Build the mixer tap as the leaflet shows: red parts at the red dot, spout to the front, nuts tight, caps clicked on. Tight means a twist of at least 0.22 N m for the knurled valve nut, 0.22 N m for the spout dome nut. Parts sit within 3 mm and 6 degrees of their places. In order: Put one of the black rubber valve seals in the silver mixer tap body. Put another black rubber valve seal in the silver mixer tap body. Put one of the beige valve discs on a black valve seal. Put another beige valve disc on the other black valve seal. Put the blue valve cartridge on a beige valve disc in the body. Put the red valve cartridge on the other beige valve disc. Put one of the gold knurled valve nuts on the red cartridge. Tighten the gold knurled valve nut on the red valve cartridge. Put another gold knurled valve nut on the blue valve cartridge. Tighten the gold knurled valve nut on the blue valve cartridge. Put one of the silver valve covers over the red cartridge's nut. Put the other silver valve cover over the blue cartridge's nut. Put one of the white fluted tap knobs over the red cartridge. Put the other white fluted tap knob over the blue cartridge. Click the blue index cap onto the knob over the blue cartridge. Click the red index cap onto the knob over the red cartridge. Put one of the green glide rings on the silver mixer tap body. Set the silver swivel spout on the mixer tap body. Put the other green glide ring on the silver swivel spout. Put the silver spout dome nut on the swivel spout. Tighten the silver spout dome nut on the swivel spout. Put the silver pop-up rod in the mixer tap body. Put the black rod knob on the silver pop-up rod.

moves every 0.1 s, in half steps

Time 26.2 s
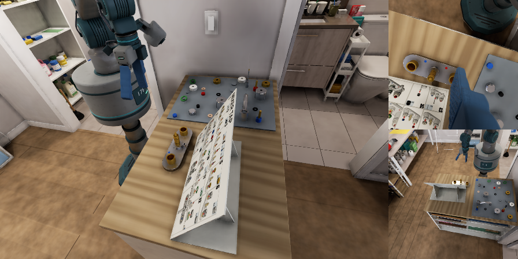C544 R445588396500600500525500597090e400461452

hold
hold
hold
hold
hold
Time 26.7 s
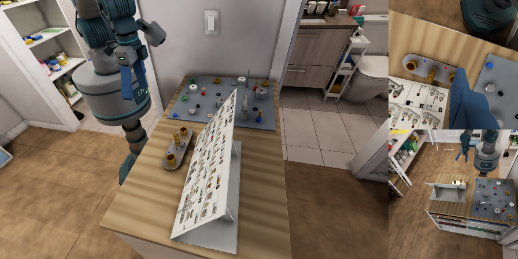C544 R445588395500600500525500597090e401462452

hold
hold
R501500506500500500460
R504502509500500500460
R513504517500500500460
R519508524500500500460
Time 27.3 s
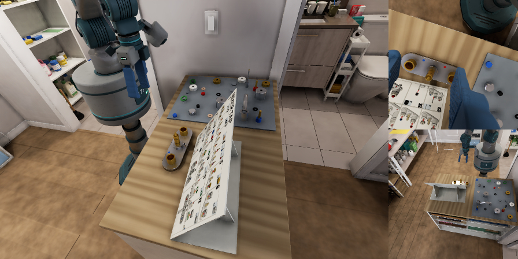C544 R446589397500600500525500597051e401462452

R527514532500500500482
R533518539
R541522545
R546526550
R554528557500500498500
